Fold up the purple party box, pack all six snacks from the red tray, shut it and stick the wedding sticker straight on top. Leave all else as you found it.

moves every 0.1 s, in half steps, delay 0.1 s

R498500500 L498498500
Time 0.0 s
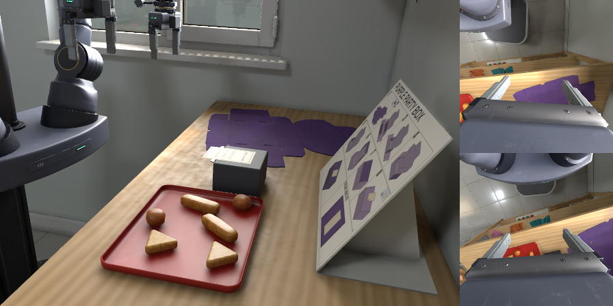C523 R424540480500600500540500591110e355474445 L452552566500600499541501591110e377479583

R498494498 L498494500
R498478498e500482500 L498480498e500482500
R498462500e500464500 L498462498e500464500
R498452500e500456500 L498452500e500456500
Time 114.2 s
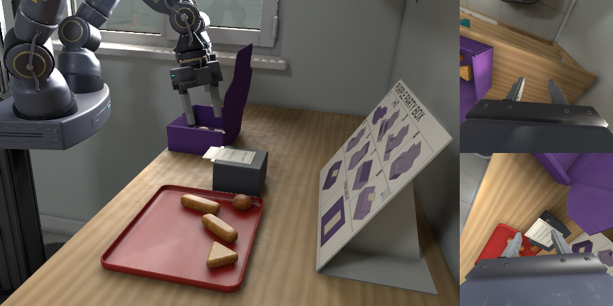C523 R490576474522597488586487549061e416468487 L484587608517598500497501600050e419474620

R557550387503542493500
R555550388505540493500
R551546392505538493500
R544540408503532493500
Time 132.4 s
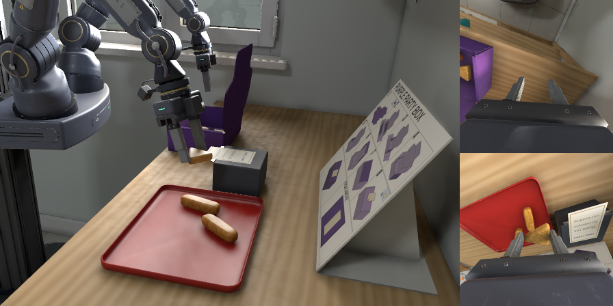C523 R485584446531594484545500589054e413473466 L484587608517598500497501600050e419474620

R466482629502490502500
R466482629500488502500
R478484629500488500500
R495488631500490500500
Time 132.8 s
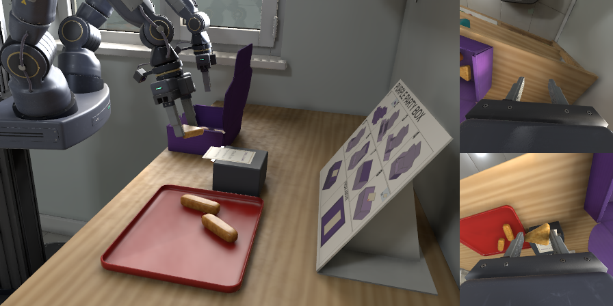C523 R478580474532594487538500593054e408467476 L484587608517598500497501600050e419474620

R515496631500490502500
R530502625500490500500
R545504624502490500500
R549508618502490500500
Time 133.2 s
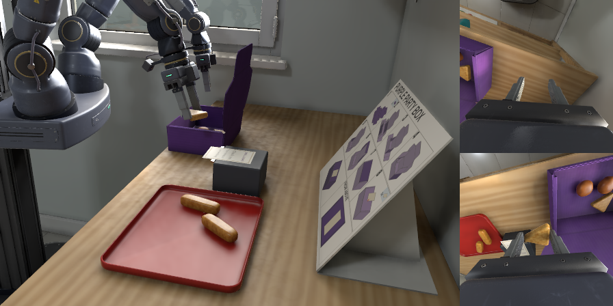C523 R481579502533594489531501595054e413467488 L484587608517598500497501600050e419474620

R551520617502490500500
R548538606500490500500
R529564566
R508582525
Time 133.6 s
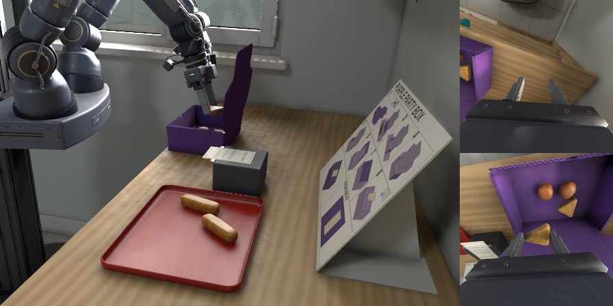C523 R492584527533594491524501597054e426473503 L484587608517598500497501600050e419474620

R499582504
R498568498502498498500
R498554498
R497542496
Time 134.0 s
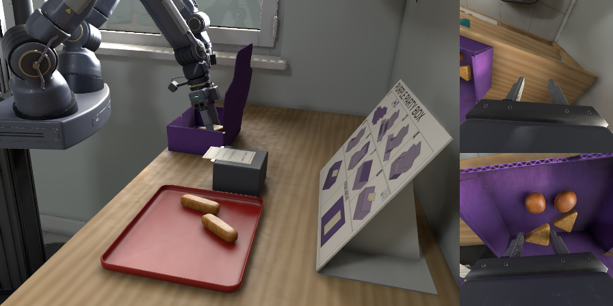C523 R493601531533594492523501597054e434481514 L484587608517598500497501600050e419474620

R497530496
R497518496
hold
hold
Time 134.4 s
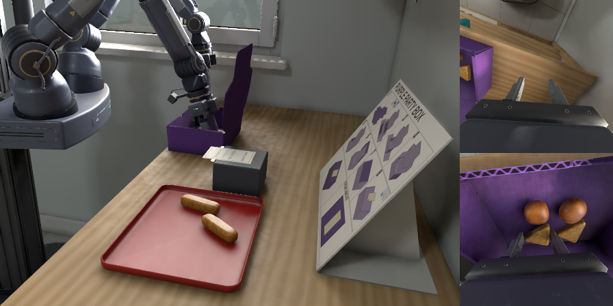C523 R493608530533594492522500597054e437485518 L484587608517598500497501600050e419474620

hold
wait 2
R497500496
hold
hold
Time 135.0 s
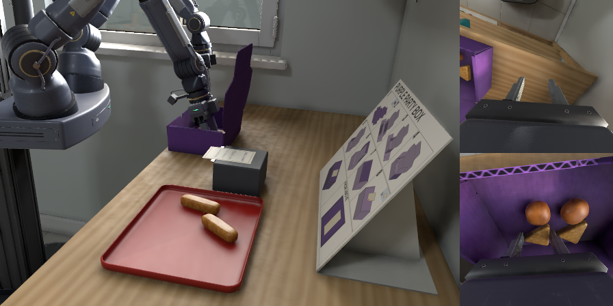C523 R493608530534594492522500597054e437486518 L484587608517598500497501600050e419474620

hold
R498498498500500500511
hold
hold
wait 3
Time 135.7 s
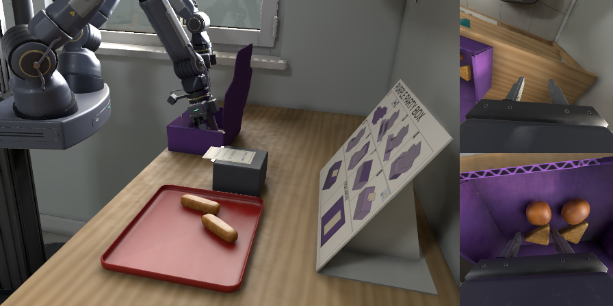C523 R493608530533594492522500597065e437486518 L484587608517598500497501600050e419474620

R498486500
R498464500e491482469
R498430498
R497396496
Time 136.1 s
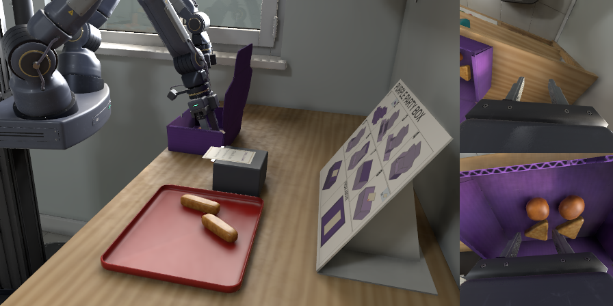C523 R493603530533594492522500597065e436484515 L484587608517598500497501600050e419474620

R494392475502502502497
R488418429503504504500
R487454393503506506500
R484478375505508505500
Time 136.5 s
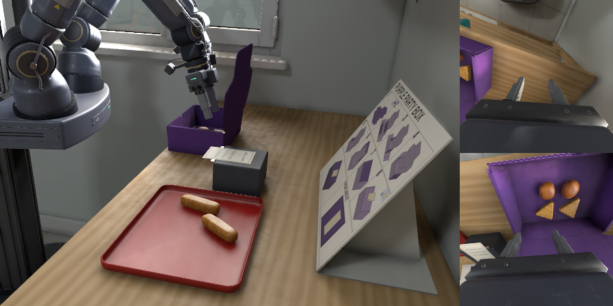C523 R492584520532594493524499597062e426473499 L484587608517598500497501600050e419474620

R481488373505508505497
R481486369505508505500
R481486369505508505497
R484492375505508505500
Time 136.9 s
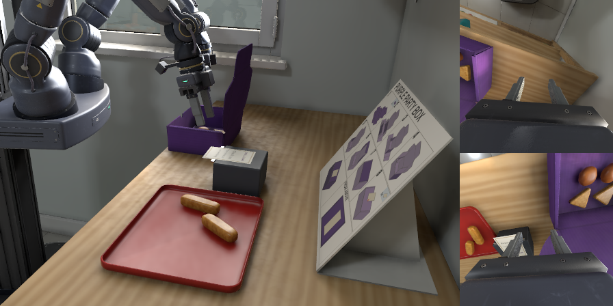C523 R488580492528596495530496595056e418470481 L484587608517598500497501600050e419474620

R486504377505508505497
R488516378505508505500
R492526376505508505497
R496536377505508505500
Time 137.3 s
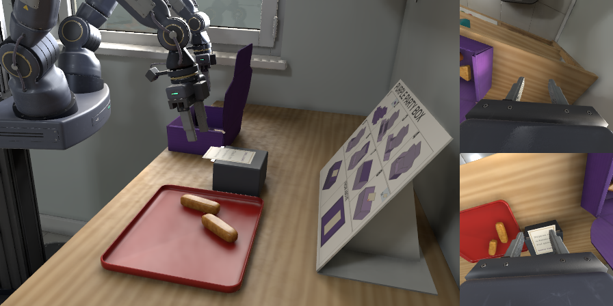C523 R486582465524597498536494593050e414472468 L484587608517598500497501600050e419474620

R499542381505508503500
R500542391503508504500
R500534411503506504500
R498524436502504502500
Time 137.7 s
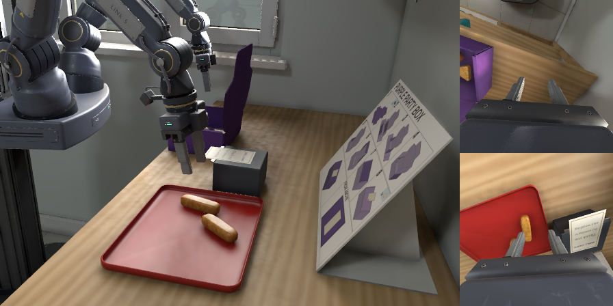C523 R486591441520598500541492591050e417480457 L484587608517598500497501600050e419474620

R498512464500502500500
R498504488
hold
R498498500
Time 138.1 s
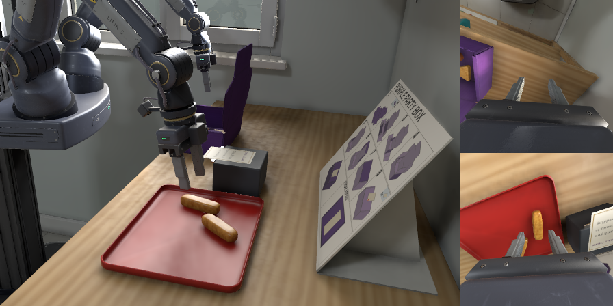C523 R486594434520598500542491590050e419484453 L484587608517598500497501600050e419474620

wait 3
R499496504
hold
R498498502
hold
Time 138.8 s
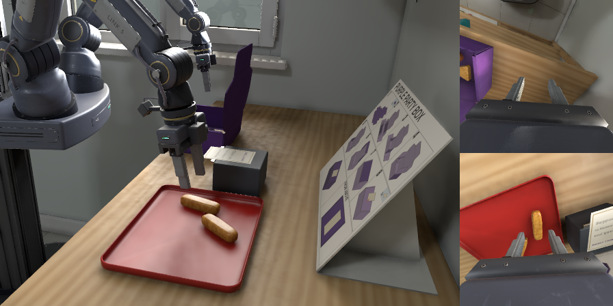C523 R486594434520598500543492590050e419484453 L484587608517598500497501600050e419474620

hold
R500508502
R502518502
R504532501
R508542501
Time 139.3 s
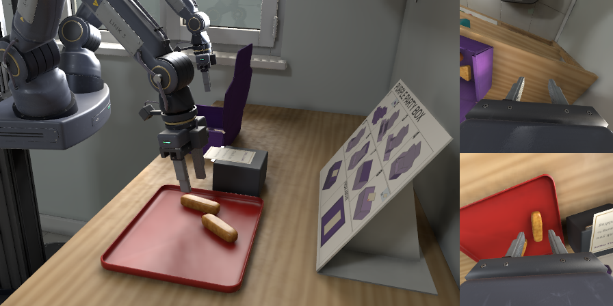C523 R487597434520598500543491590050e420485453 L484587608517598500497501600050e419474620

R508548499
R506544499500500500497
R504534501
R504518501
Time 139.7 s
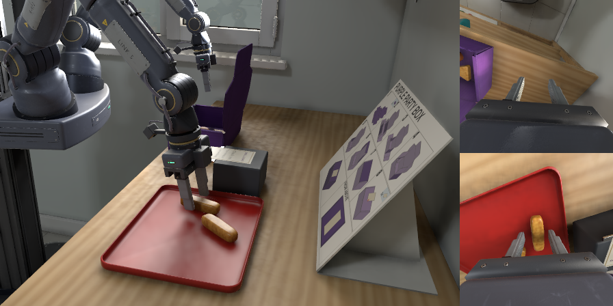C523 R489607434519598500543491590048e426491451 L484587608517598500497501600050e419474620

R500508500500500500497
hold
R498498502500500500497
hold
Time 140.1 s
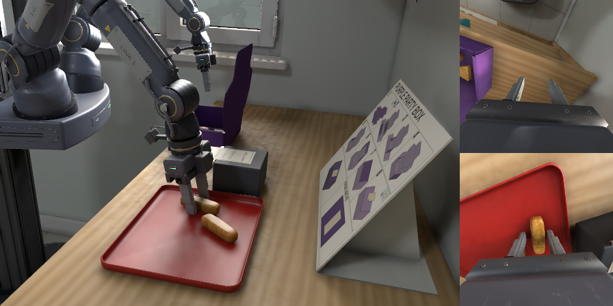C523 R489609434519598500543491590041e427493450 L484587608517598500497501600050e419474620

R498498502500500500497
hold
R498498500500500500497
hold
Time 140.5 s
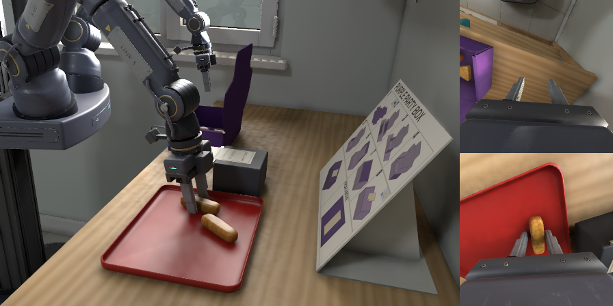C523 R489609434519598500543491590035e427493450 L484587608517598500497501600050e419474620

R498498500500500500497
hold
R498498502500500500497
hold
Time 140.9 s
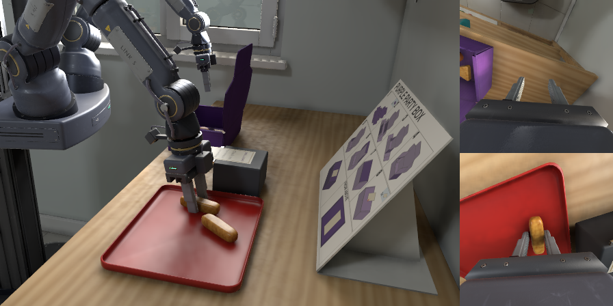C523 R489609434519598500543491590029e427494450 L484587608517598500497501600050e419474620

R498498500500500498497
R498498500
R498498500500500500497
hold
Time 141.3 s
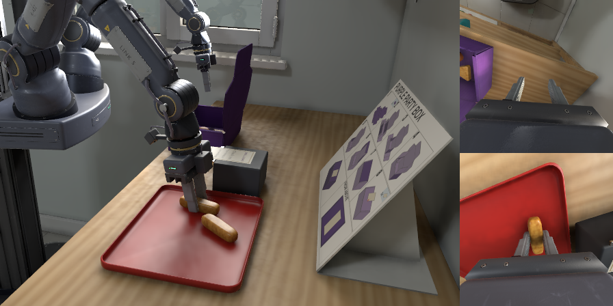C523 R489609434520598500543491590026e427493450 L484587608517598500497501600050e419474620

hold
R498494502
R496476501
R494456501
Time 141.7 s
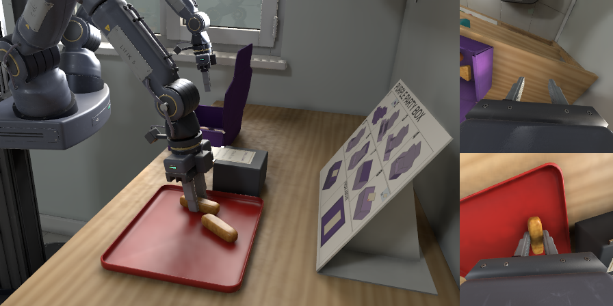C523 R489608434519598500543491590026e427493450 L484587608517598500497501600050e419474620

R494444501
R494446501
R496464501e482486501
hold
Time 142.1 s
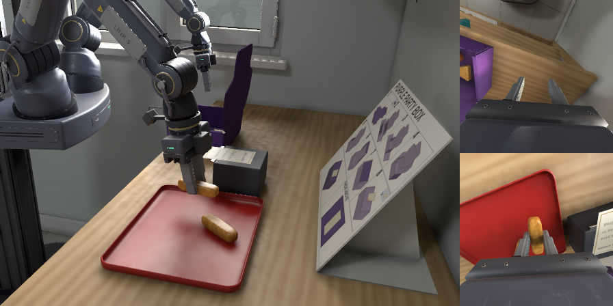C523 R488598434519598500543491590026e423487452 L484587608517598500497501600050e419474620

hold
hold
R494476513
R489456532500498500500
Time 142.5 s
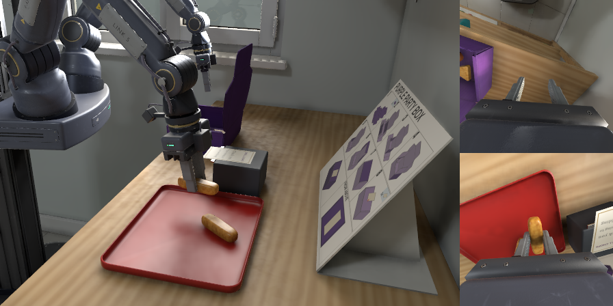C523 R488597434519598501543491590026e421487452 L484587607517598500497501600050e419474620

R481452570498496500500
R475460605498494500500
R470464624498494500500
R470466628498494500500
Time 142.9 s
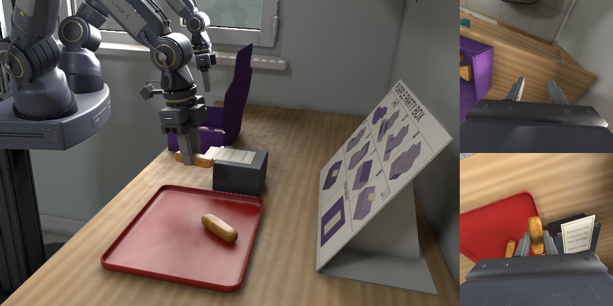C523 R484588451519598500540492591026e416479459 L484587608517598500497501600050e419474620

R472468626498494502500
R472468628498494502500
R476472627498494500500
R486478626498494500500
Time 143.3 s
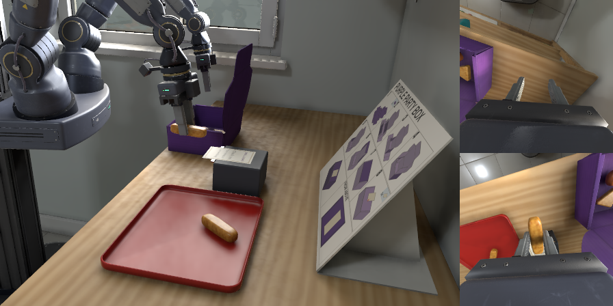C523 R478581478518598499536494593026e411471470 L484587608517598500497501600050e419474620

R496484626498494502500
R506492627498494502500
R517498631498494500500
R522502626498494500500
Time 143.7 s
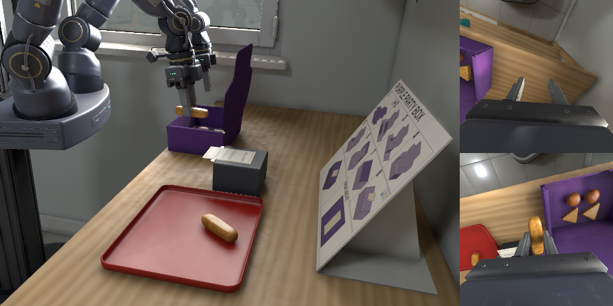C523 R479579506518598498532497595026e414469480 L484587608517598500497501600050e419474620

R524504626498494500500e555520564
R523504630498494500500
R525502630498494500500
R527504629500492500500
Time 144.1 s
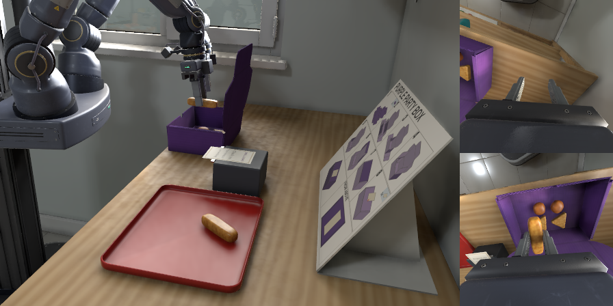C523 R484580534517598496528499596026e425473495 L484587608517598500497501600050e419474620

R525516619500494500500
R519534606498494500500
R511562567
R504584526
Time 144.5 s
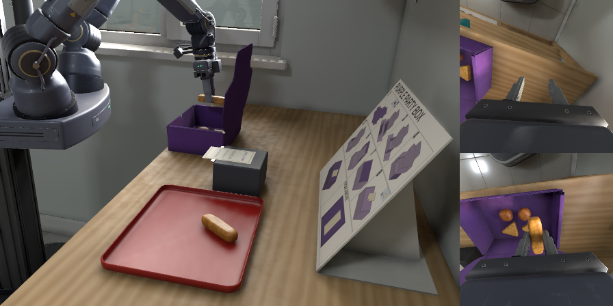C523 R489585558516599496523501597026e434481513 L484587608517598500497501600050e419474620

R500584502
R499574496502500500500
R499556496
R497542496
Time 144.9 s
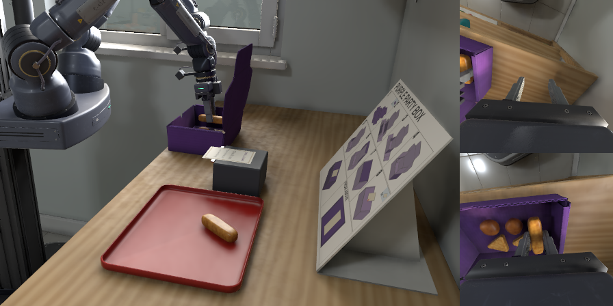C523 R490603560516599496523500597026e440490521 L484587608517598500497501600050e419474620

R498528498
R498514498
R498506498
hold
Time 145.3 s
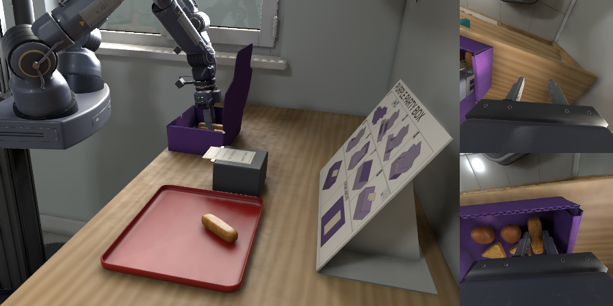C523 R490608560517599496523500597026e442493523 L484587608517598500497501600050e419474620

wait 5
R497498496
hold
hold
hold
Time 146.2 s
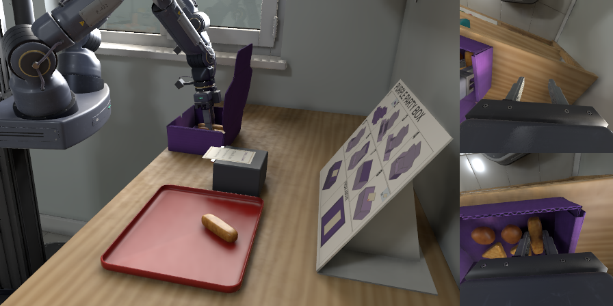C523 R490608559517599496523500597026e442493523 L484587608517598500497501600050e419474620

R498498500500500500511
hold
hold
hold
hold
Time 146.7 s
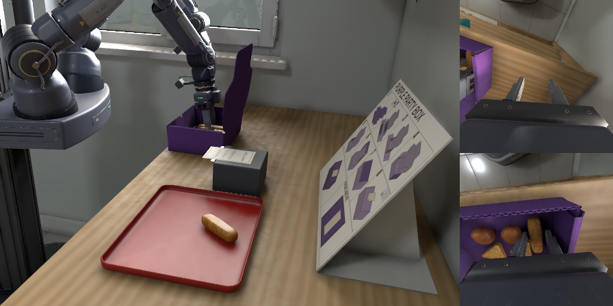C523 R490608560517599496523500597037e442493523 L484587608517598500497501600050e419474620

hold
R500484498
R500456498
R497420496
R495388493e467448457
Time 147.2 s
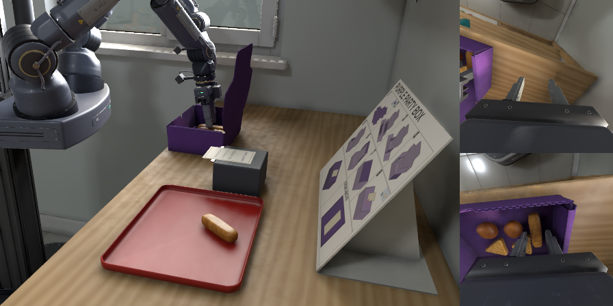C523 R490602559517599496523500597037e441491521 L484587608517598500497501600050e419474620

R490390465500504500505
R481426420500510500500
R473458383500514500500
R470480367500516500500
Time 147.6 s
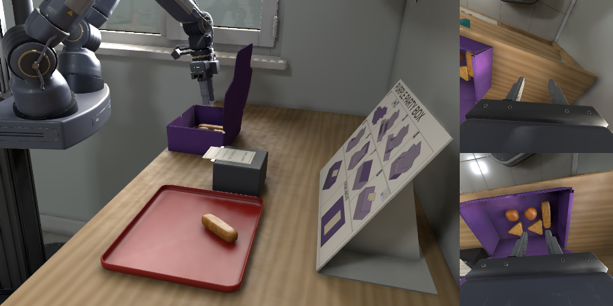C523 R487583548517598496527499596037e432479510 L484587608517598500497501600050e419474620

R469486361500516500506
R470486363500516502500
R472486365498516502500
R476488366498516500500
